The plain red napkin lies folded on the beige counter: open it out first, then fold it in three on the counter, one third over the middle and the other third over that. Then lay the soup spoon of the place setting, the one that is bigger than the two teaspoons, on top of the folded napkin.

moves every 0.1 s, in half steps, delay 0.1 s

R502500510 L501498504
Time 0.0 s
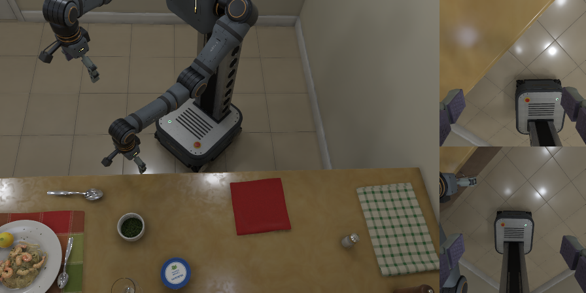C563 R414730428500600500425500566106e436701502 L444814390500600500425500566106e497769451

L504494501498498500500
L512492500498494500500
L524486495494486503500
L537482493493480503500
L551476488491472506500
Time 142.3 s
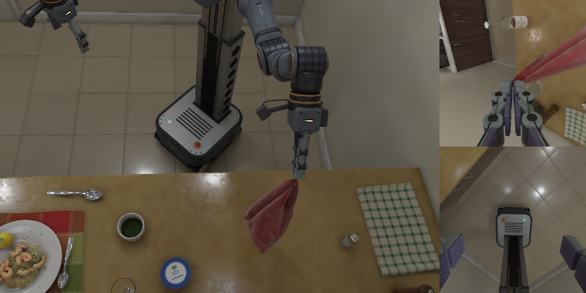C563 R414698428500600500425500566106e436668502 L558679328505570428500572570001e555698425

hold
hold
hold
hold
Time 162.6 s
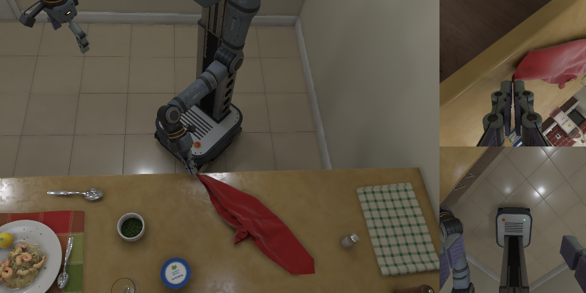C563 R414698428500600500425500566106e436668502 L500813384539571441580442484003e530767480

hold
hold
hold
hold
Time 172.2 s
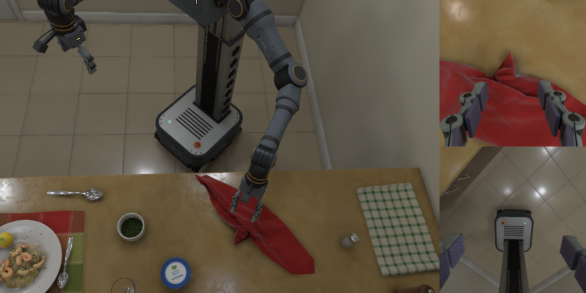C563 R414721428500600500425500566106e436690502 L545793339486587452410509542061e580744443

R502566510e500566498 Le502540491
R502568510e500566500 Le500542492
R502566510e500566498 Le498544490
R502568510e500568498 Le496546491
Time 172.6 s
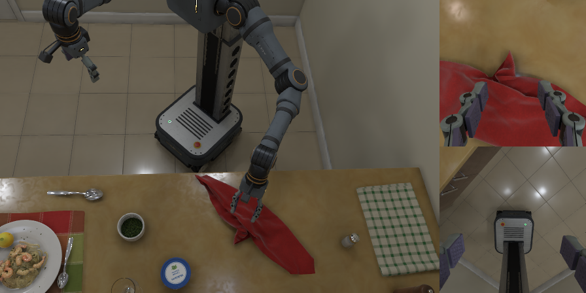C563 R414731428500600501425500566106e436700502 L544792339486587452410508542061e582749442

R502566510e500568498 Le496550491
R502566510e500570498 Le494552491
R502564510e500570498 Le492556489
R502562510e500570498 Le488558488
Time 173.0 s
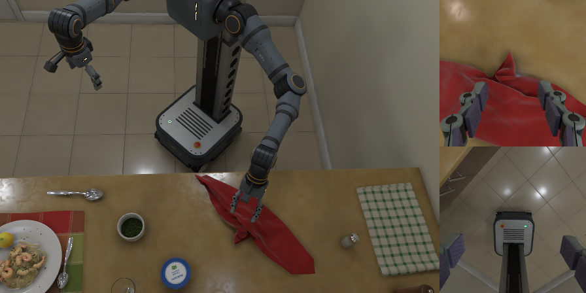C563 R414741428500600501425500566106e436710502 L544792339486587452410508542061e582755441

R500560510e500568498 Le486560489
R500558508e500564498 Le483562487
R500556508e500562500 Le481560487
R502554508e500558500 Le479558486
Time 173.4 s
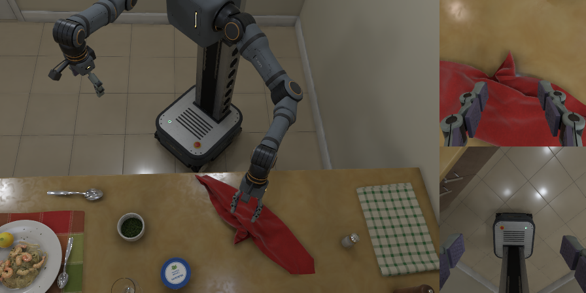C563 R414751428500600500425500566106e436720502 L545792339486587452410508543061e581763440

R502550508e500554500 Le479556486
R502546510e500548500 Le479552486
R502542510e500544500 Le479548486
R502538510e500540500 Le479544488
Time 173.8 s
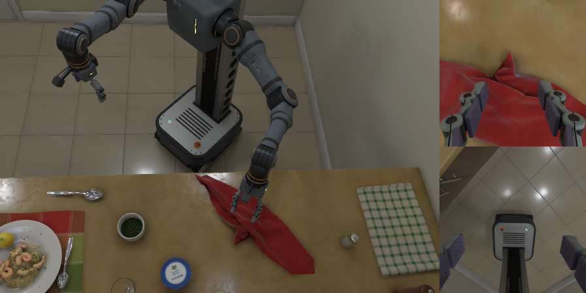C563 R414758428500600500425500566106e436728502 L545792339486587453410508543061e579771438

R502534508e500536500 Le479538488
R502528508e500532500 L501500504e482534489
R502524508e500526500 Le484528491
R502520508
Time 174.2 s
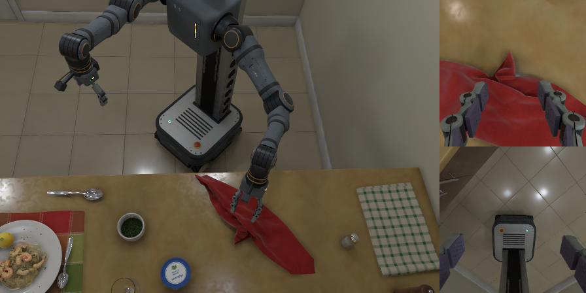C563 R414763428500600500425500566106e436733502 L545792339486587453410508543061e577776436

R502516508e500518500 Le489518494
hold
hold
hold
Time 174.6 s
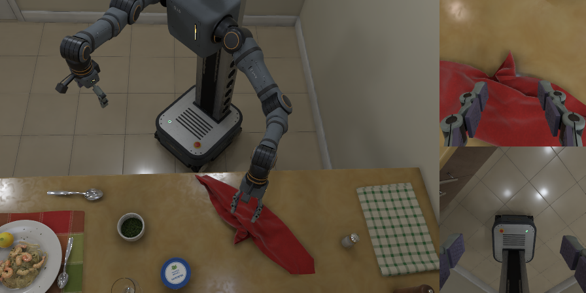C563 R414765428500600500425500566106e436735502 L545792339486587452410508543061e576778436

hold
L499502496500500502480
L495506487
L493514473501500504500
L491522463501500506500
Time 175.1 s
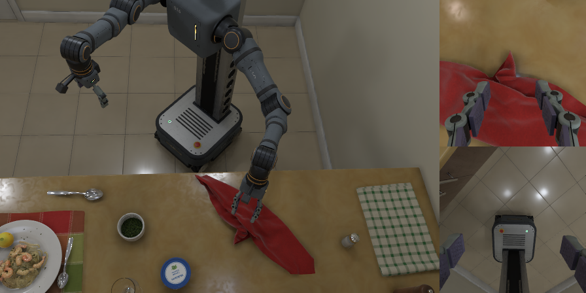C563 R414765428500600500425500566106e436736502 L545793338485587453410508543048e574779435

L489530455501502506500
L489538451502502508500
L487544456502502508500
L489550463502502508500
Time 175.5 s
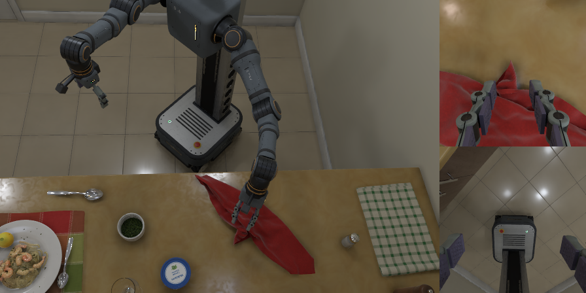C563 R414765428500600500425500566106e436736502 L543797331482587454410504543041e565781431

L491554473501502506500
L493558483
L494558491
L497554496
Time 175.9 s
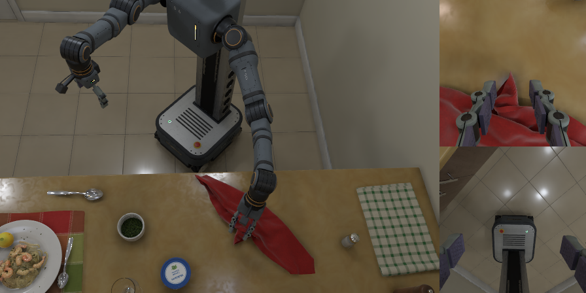C563 R414765428500600500425500566106e436736502 L542805326478587456410500545041e558781429

L498546498
L500536500
L498522502
hold
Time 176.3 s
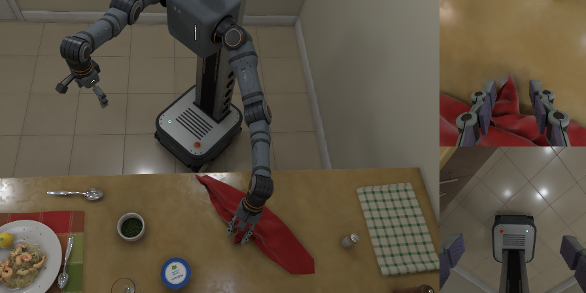C563 R414765428500600500425500566106e436736502 L541813324478587455410500545041e558783429

hold
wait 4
L501496506
hold
hold
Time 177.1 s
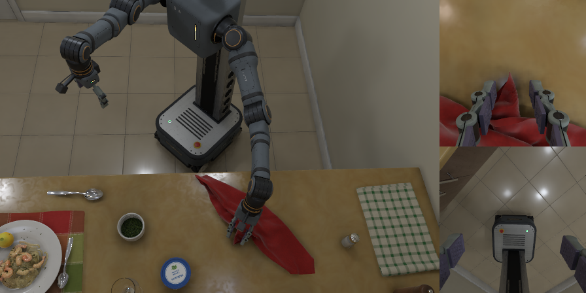C563 R414765428500600500425500566106e436736502 L541815324478587455410500544041e558784429

L499498506
L499498506
hold
hold
L501502506
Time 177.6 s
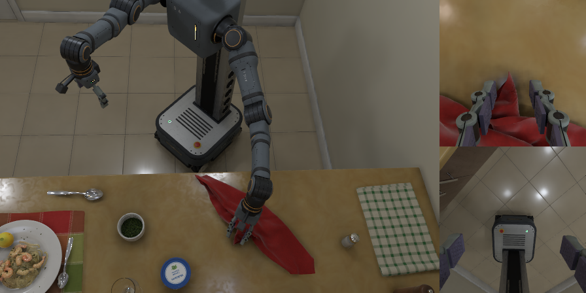C563 R414765428500600500425500566106e436736502 L541815325478587455410500544041e558784430

L501508504
L501514504
L501516504
hold
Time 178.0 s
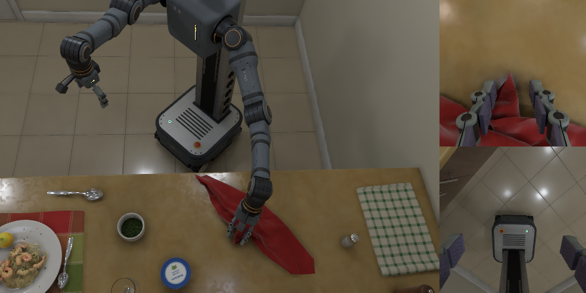C563 R414765428500600500425500566106e436736502 L541816325478587455410500544041e558784430

hold
hold
hold
L501498506500500500486
hold
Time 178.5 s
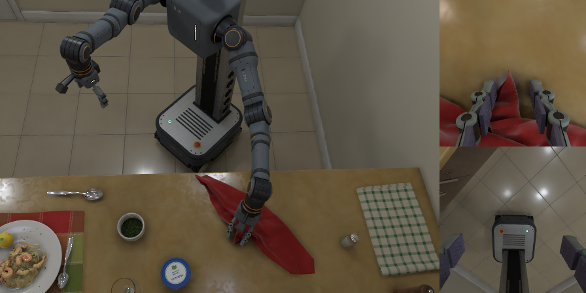C563 R414765428500600500425500566106e436736502 L541818325478587455410500544041e559785430

hold
hold
L499498504
hold
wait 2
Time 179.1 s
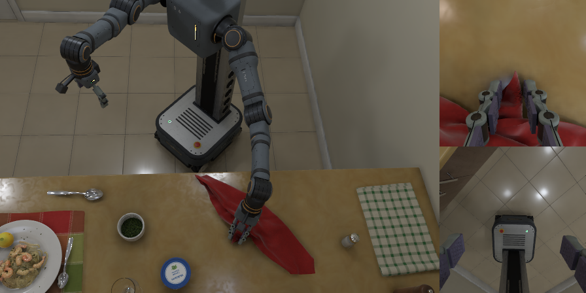C563 R414765428500600500425500566106e436736502 L541818325478587455410500544027e559785430

L499498504500500500486
hold
hold
hold
L501496504
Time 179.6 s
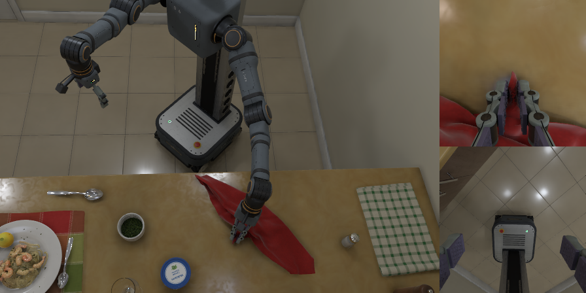C563 R414766428500600500425500566106e436736502 L541818325478587455410500545013e558785430

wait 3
L499496504500500500494
L499496504500500500494
L499496504500500500494
L501498506500500500495
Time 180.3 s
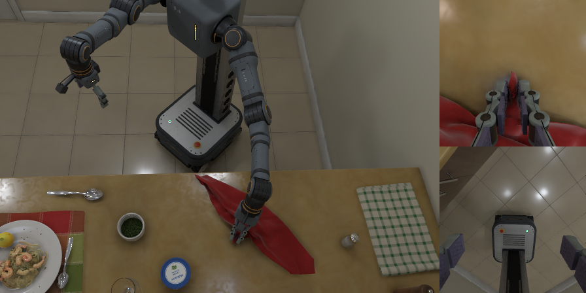C563 R414765428500600500425500566106e436736502 L541818324478587456410500545009e558785430

hold
hold
hold
hold
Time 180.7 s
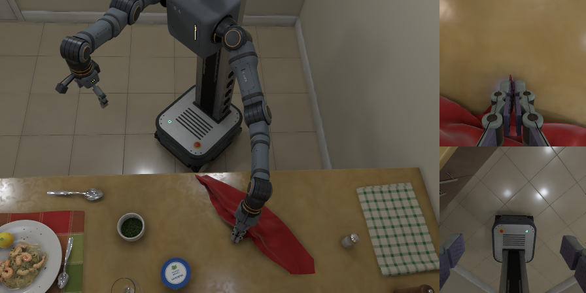C563 R414765428500600500425500566106e436736502 L541818325478587456410500545002e558785430

L499496504
hold
hold
hold
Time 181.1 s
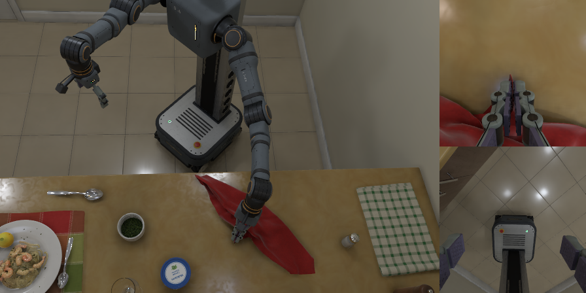C563 R414765428500600500425500566106e436736502 L541818325478587456410500545002e558785430

hold
hold
hold
hold
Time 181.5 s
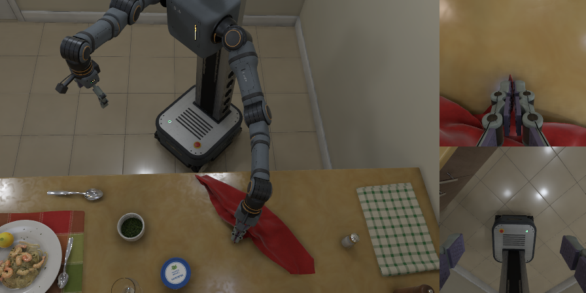C563 R414765428500600500425500566106e436736502 L541818325478587456410500545002e558785430

hold
hold
hold
hold
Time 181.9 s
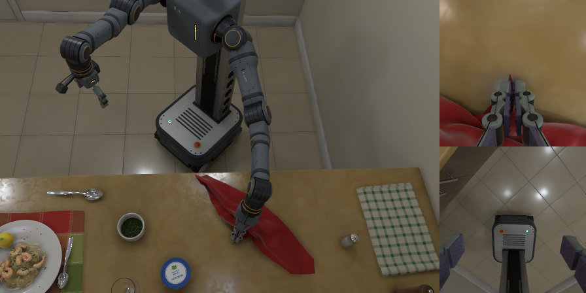C563 R414765428500600500425500566106e436736502 L541818325478587456410500545002e558785430

hold
hold
hold
hold
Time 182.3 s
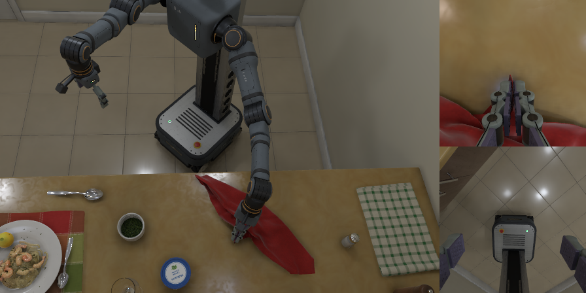C563 R414765428500600500425500566106e436736502 L541818325478587456410500545002e558785430

hold
hold
hold
hold
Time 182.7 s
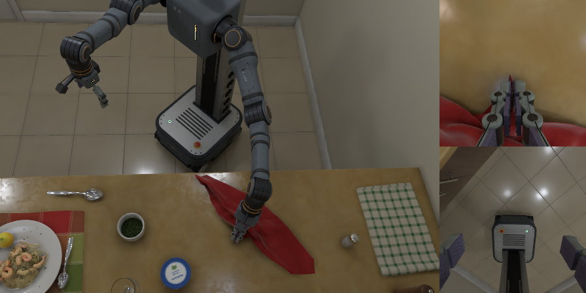C563 R414765428500600500425500566106e436736502 L541818325478587456410500545002e558785430

hold
hold
hold
hold
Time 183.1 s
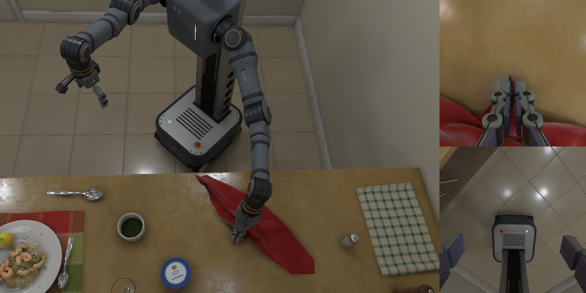C563 R414765428500600500425500566106e436736502 L541818325478587456410500545002e558785430

hold
hold
hold
hold
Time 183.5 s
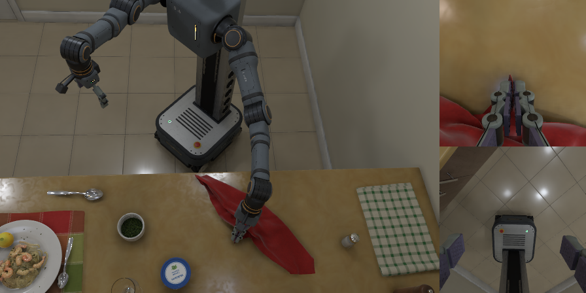C563 R414765428500600500425500566106e436736502 L541818325478587456410500545002e558785430

hold
hold
hold
hold
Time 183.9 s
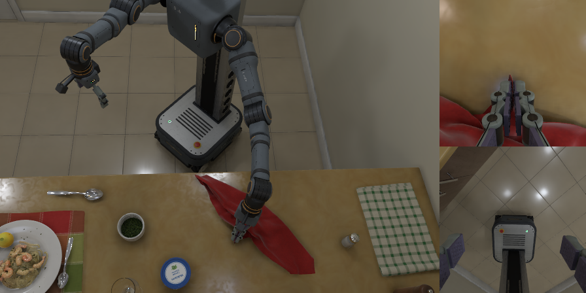C563 R414765428500600500425500566106e436736502 L541818325478587456410500545002e558785430

hold
hold
hold
hold
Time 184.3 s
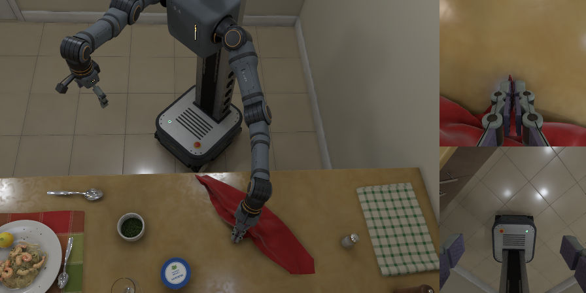C563 R414765428500600500425500566106e436736502 L541818325478587456410500545002e558785430

hold
hold
hold
hold
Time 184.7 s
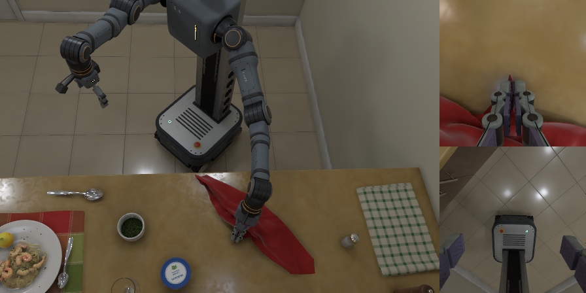C563 R414765428500600500425500566106e436736502 L541818325478587456410500545002e558785430

hold
hold
hold
hold
